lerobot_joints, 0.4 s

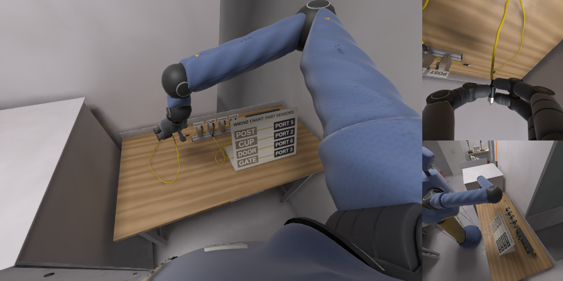R joints 102 26 -103 130 -70 -30 84, 673 35 267, 51 23 -83, -31 95 7, 5, tips 0 -15 158, 15 11 160, -15 14 159. Torso joints 813. Base. Head -15 48. Camera 134 -25 777, 64 -17 -75, -26 -97 0
{"j1.pos": 102.5, "j2.pos": 26.2, "j3.pos": -102.9, "j4.pos": 130.1, "j5.pos": -70.1, "j6.pos": -29.7, "j7.pos": 84.4, "grip.pos": 3, "thumb_x.pos": 0.0, "thumb_y.pos": -15.1, "thumb_z.pos": 157.8, "index_x.pos": 15.2, "index_y.pos": 10.7, "index_z.pos": 159.7, "middle_x.pos": -15.2, "middle_y.pos": 13.6, "middle_z.pos": 159.4, "t1.pos": 813.0, "forward.pos": 0.0, "left.pos": 0.0, "turn_left.pos": 0.0, "pan.pos": -15.0, "tilt.pos": 48.1}

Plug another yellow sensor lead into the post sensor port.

{"j1.pos": 98.4, "j2.pos": 33.2, "j3.pos": -105.9, "j4.pos": 124.8, "j5.pos": -68.6, "j6.pos": -25.3, "j7.pos": 79.9, "grip.pos": 0, "thumb_x.pos": 0.0, "thumb_y.pos": -7.8, "thumb_z.pos": 153.3, "index_x.pos": 15.2, "index_y.pos": 4.6, "index_z.pos": 155.9, "middle_x.pos": -15.2, "middle_y.pos": 7.7, "middle_z.pos": 156.7, "t1.pos": 809.3, "forward.pos": 0.0, "left.pos": 0.0, "turn_left.pos": 0.0, "pan.pos": -15.0, "tilt.pos": 48.1}
